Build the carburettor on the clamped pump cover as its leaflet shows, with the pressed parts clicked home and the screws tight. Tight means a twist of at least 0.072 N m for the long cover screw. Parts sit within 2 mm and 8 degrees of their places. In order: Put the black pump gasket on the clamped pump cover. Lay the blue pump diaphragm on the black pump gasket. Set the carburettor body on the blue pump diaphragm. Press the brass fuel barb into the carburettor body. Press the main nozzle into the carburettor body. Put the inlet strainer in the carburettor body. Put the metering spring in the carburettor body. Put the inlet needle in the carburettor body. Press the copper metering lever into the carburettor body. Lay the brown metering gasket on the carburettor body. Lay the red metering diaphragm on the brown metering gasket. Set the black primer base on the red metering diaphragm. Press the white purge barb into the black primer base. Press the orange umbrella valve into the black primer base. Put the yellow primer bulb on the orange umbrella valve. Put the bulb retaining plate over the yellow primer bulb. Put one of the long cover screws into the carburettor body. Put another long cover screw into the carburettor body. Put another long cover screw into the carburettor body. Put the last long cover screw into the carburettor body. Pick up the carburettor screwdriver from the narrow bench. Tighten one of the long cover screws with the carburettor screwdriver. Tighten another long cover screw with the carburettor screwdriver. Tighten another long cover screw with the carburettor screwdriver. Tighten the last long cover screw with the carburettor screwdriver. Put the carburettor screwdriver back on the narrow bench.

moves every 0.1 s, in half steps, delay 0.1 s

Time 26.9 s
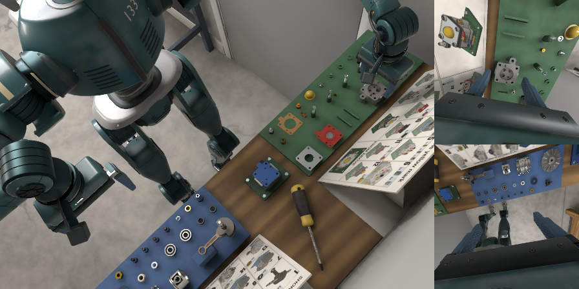C564 R421650290500600500427500432110e356627268 L564710378500600500436500577067e529640442

L500528500
L500528500500500500500
L500520498
L500512500
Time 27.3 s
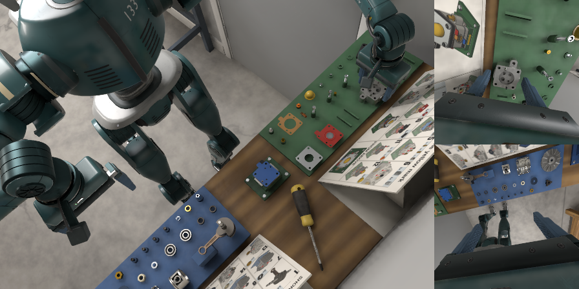C564 R421650290500600500427500432110e356627268 L564716378500600500436500577067e529642442

hold
hold
hold
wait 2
L500500500500500500477
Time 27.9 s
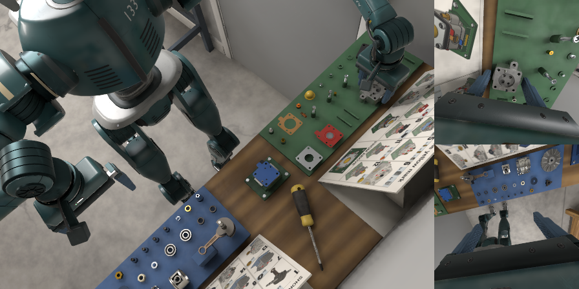C564 R421650290500600500427500432110e356627268 L564717378500600500436500577067e529642442

hold
hold
hold
hold
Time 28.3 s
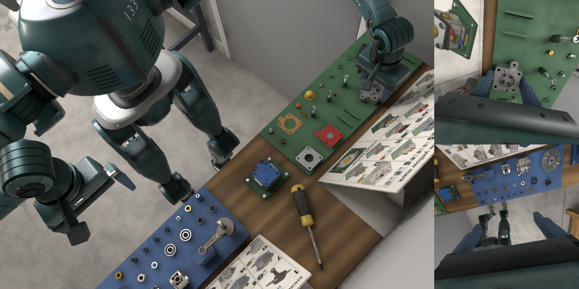C564 R421650290500600500427500432110e356627268 L564717378500600500436500577055e529642442

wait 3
L498496500
L496490499
L487478490
L471470479500498500500
L447470460
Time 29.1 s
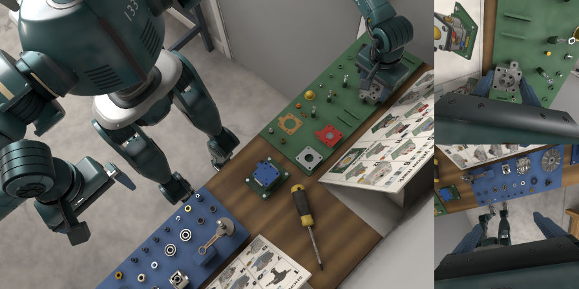C564 R421650290500600500427500432110e356627268 L562715378500600500436500577054e528641442

L429476444500498500500
L416482436
L412488438500498502500
L412490438
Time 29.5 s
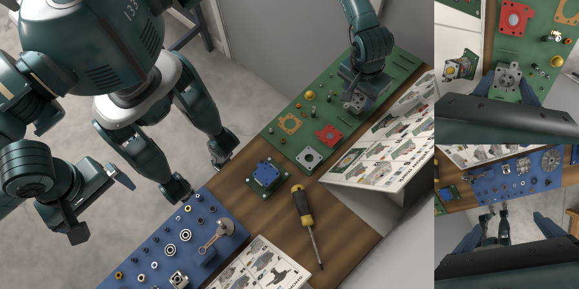C564 R421650290500600500427500432110e356627268 L549710367501600500435501576054e529641438

L414492436500498500500
L413490434500498500500e505502443
L411490434e504498435
L412490436500498500500
